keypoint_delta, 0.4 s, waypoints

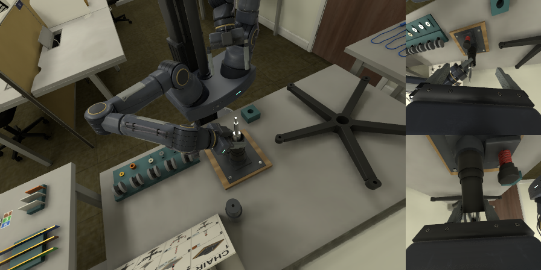R 28 575 380, 72 62 31, -41 1 91, 46. L 22 412 574, 1 85 -52, 100 0 3, 110. Base. Camera 1426, -15 80 58, 98 18 0

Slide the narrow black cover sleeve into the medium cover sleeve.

R495507497503492507507492499 L500500500495500500504500501 B500500500
